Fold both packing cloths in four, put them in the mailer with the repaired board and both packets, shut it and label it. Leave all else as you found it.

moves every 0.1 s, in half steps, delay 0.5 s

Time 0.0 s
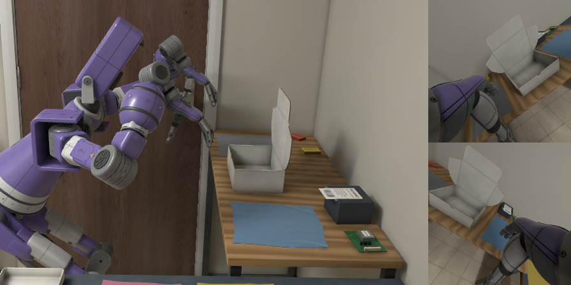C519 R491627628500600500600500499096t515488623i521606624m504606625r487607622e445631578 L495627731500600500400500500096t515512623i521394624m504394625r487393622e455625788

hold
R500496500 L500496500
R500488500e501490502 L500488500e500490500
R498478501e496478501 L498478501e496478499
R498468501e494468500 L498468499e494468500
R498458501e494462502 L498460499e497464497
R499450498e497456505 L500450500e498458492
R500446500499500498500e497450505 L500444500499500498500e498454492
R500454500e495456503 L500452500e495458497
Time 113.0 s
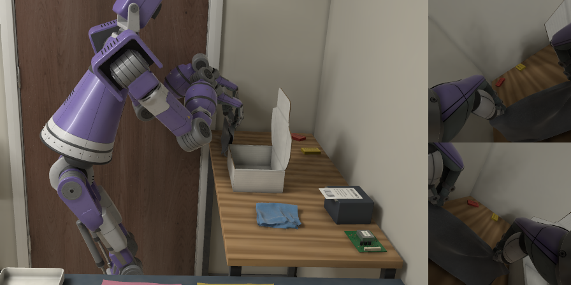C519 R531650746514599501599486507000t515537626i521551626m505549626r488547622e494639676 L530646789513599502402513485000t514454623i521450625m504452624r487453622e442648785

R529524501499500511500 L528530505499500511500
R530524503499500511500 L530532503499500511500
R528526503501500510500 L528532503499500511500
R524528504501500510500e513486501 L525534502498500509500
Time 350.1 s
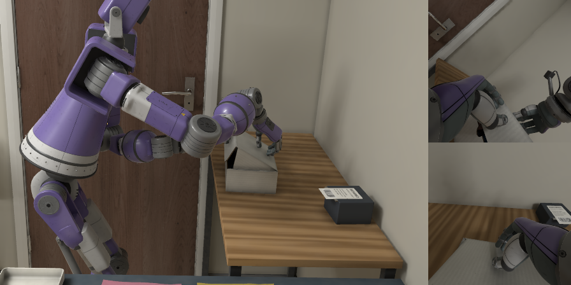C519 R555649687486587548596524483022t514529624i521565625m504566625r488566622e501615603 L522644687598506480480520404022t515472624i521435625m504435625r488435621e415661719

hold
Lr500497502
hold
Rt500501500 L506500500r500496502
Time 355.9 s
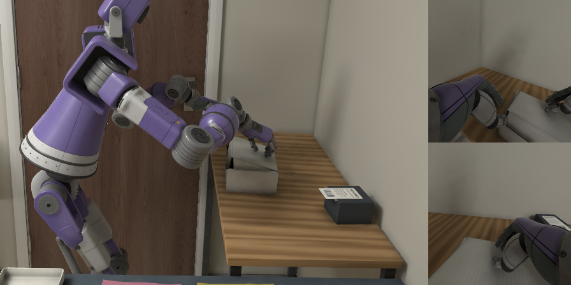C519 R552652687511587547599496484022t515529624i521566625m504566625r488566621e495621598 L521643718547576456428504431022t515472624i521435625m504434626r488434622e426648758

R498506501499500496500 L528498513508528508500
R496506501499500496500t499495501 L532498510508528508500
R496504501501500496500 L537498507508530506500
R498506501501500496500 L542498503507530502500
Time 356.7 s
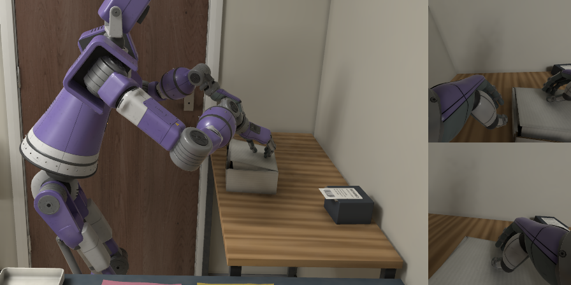C519 R552653687516587547598491484023t515528624i521566625m504566625r488566621e494623598 L531643726516587454405500467022t515472624i521435625m504434626r488434622e437633773

R498504501501500496500 L531498500504518499500
R498506501e499500498 L523500500502512499500
R498506501499500498500 L511502501
hold
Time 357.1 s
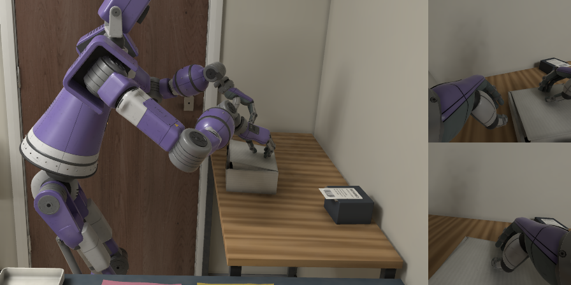C519 R551653687518586547598488484023t515527624i521566625m504566625r488566621e494624597 L540642727505589456401500489022t515472624i521435625m504434626r488434622e448629773

Rt498496501
L500500500
hold
R499506502501500498500t498496500
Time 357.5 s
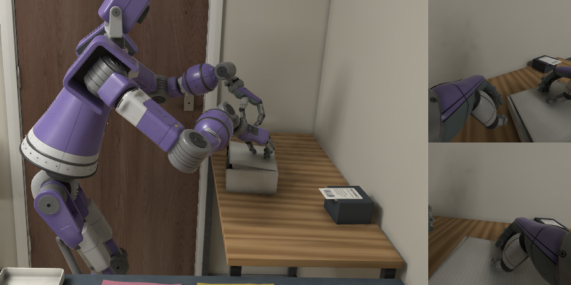C519 R551654687520586547598486484024t515527625i521566625m504566625r488566621e493624597 L546642727499591458400500501022t515472624i521435625m504434626r488434622e455626770

R499506502500500494500
R499506502500500492500t498497500
R498506501500500494500
R498506501498500494500
R498506501498500494500
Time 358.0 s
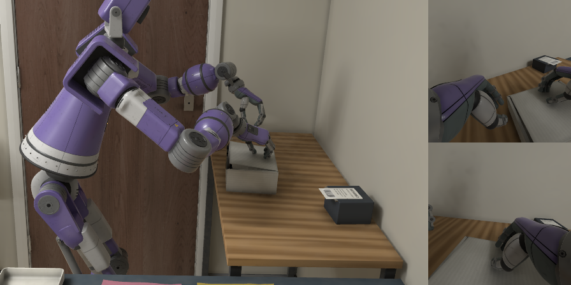C519 R551654687521586547598486484024t515527625i521566625m504566625r488566621e493624597 L546642727500591458400500501022t515472624i521435625m504434626r488434622e455626770

R498508501500500494500
R498508501500500492500t498498500
R498508501500500492500
R498508501500500494500
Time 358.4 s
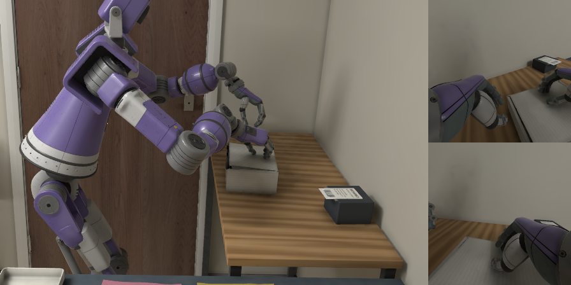C519 R551654687525585547597481484024t515527624i521566625m504566625r488566621e492625596 L546642727500591458400500501022t515472624i521435625m504434626r488434622e455626770

R498510501500502494500
R501510502498502494500t498498501
R501512502499500496500
R501514502
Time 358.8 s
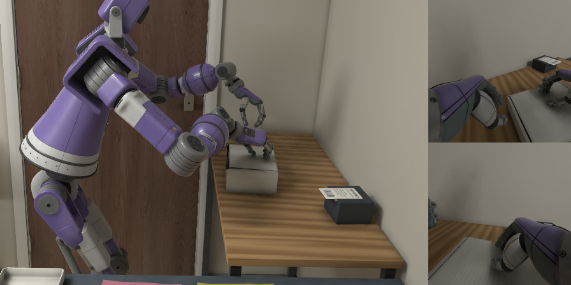C519 R551655687529584547596476484024t515527624i521566625m504566625r488566621e491626596 L546642727500591458400500501022t515472624i521435625m504434626r488434622e455626770

R502516501499500498500
R504500501t497495501
hold
R505500503500500500500
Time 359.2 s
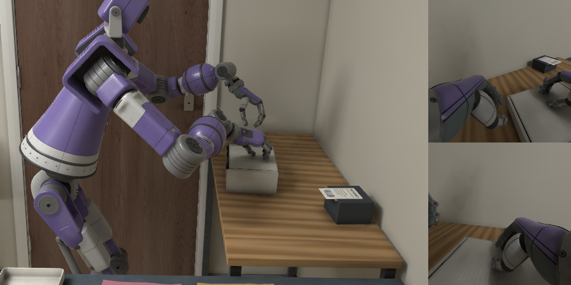C519 R550655687532582547595472484023t515528624i521566625m504566625r488566621e490628596 L546642727500591458400500501022t515472624i521435625m504434626r488434622e455626770

Rt498496500
hold
hold
R501494502t498496501
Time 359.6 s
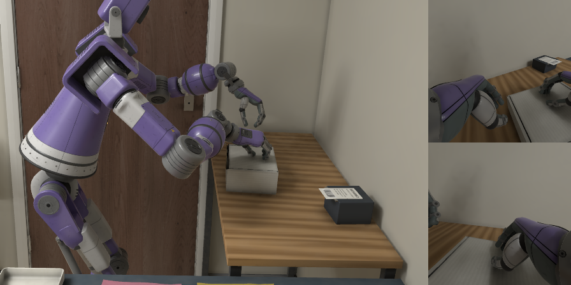C519 R550655687533582547595472484022t516529625i521566625m504566625r488566621e490628596 L546642727500591458400500501022t515472624i521435625m504434626r488434622e455626770

R500486500
R501480502
R500480500t501502499
R500480500t502504499
R502482499
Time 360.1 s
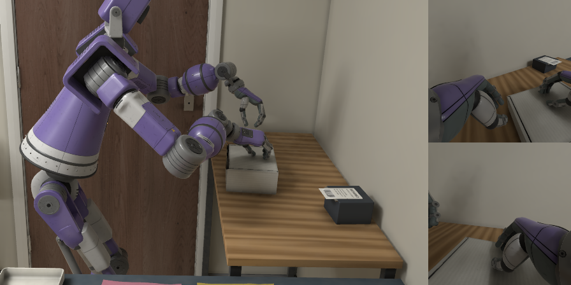C519 R550655688532582547595472484023t515528624i521566625m504566625r488566621e490628596 L546642727500591458400500501022t515472624i521435625m504434626r488434622e455626770

R502488499
hold
R500500500
hold
